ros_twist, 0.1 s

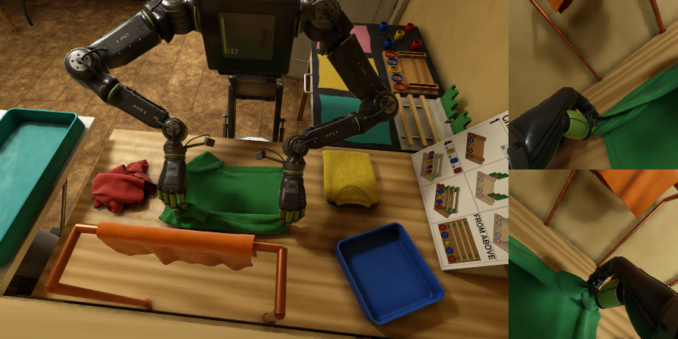R 544 -155 88, 36 3 -93, 93 8 36, 0, tips 14 47 121, 23 57 125, 5 59 125, -12 53 122, -27 55 109. L 549 157 60, 33 0 -94, -94 0 -33, 0, tips 15 -44 122, 19 -58 125, 4 -54 123, -13 -52 122, -27 -54 109. Base. Camera 837 92 812, -51 -5 -86, -10 100 0

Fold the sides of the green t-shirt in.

right_twist: {linear: {x: 0.082, y: -0.004, z: 0.046}, angular: {x: -0.02, y: 0.09, z: 0.00}}
right_gripper: {position: 0.000}
right_thumb: {thumb_x: 0.000, thumb_y: 0.000, thumb_z: 0.000}
right_index: {index_x: 0.000, index_y: 0.000, index_z: 0.000}
right_middle: {middle_x: 0.000, middle_y: 0.000, middle_z: 0.000}
right_ring: {ring_x: 0.000, ring_y: 0.000, ring_z: 0.000}
right_little: {little_x: 0.000, little_y: 0.000, little_z: 0.000}
left_twist: {linear: {x: 0.030, y: 0.001, z: 0.018}, angular: {x: 0.02, y: 0.11, z: 0.00}}
left_gripper: {position: 0.000}
left_thumb: {thumb_x: 0.000, thumb_y: 0.000, thumb_z: 0.000}
left_index: {index_x: 0.000, index_y: 0.000, index_z: 0.000}
left_middle: {middle_x: 0.000, middle_y: 0.000, middle_z: 0.000}
left_ring: {ring_x: 0.000, ring_y: 0.000, ring_z: 0.000}
left_little: {little_x: 0.000, little_y: 0.000, little_z: 0.000}
cmd_vel: {linear: {x: 0.000, y: 0.000}, angular: {z: 0.00}}
